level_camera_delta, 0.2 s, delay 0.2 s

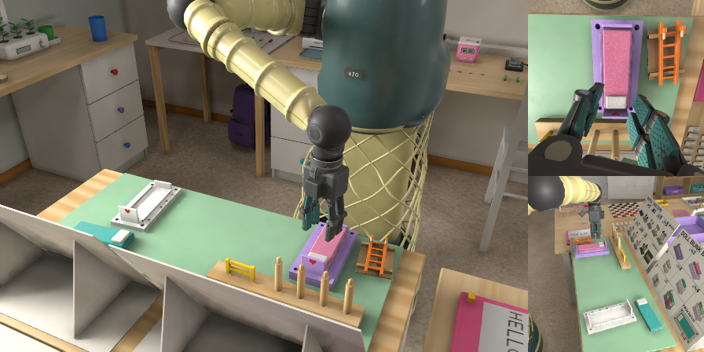R 122 642 848, 0 100 -1, 76 0 -66, 47. Camera 774, 0 52 85, 100 1 0

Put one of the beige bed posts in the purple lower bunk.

R461476413500584499493
